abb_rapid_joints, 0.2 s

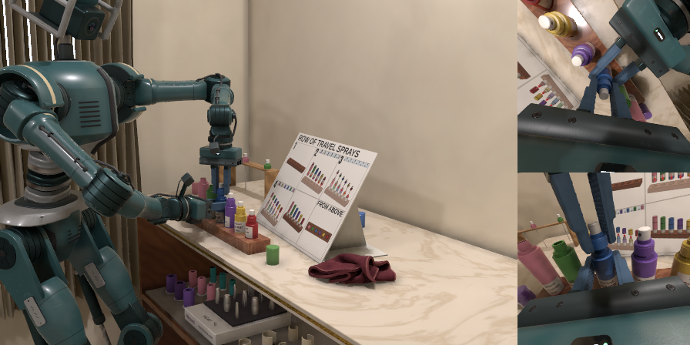R joints 57 13 -111 98 -53 -44 -66, 393 170 84, 55 83 -8, 83 -55 0, 31. L joints 92 46 -102 117 86 -80 157, 392 167 126, 0 0 -100, -100 8 0, 22. Torso joints 411. Base. Camera 956 -1338 497, -28 94 -20, 96 29 0
T_ROB_R: MoveAbsJ [57.0,13.0,-111.1,98.2,-53.2,-43.7,-66.1], vmax, fine, tool0;
T_ROB_R: g_MoveTo 31.4;
T_ROB_L: MoveAbsJ [91.9,46.2,-102.4,117.3,86.1,-79.8,157.0], vmax, fine, tool0;
T_ROB_L: g_MoveTo 22.3;
Set_torso [410.5];
Set_base [0.0,0.0,0.0];

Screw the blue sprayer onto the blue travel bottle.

T_ROB_R: g_MoveTo 0.2;
T_ROB_L: MoveAbsJ [91.5,46.3,-102.5,117.3,85.6,-79.6,145.5], vmax, fine, tool0;
T_ROB_L: g_MoveTo 1.2;
Set_base [0.1,-0.2,0.0];
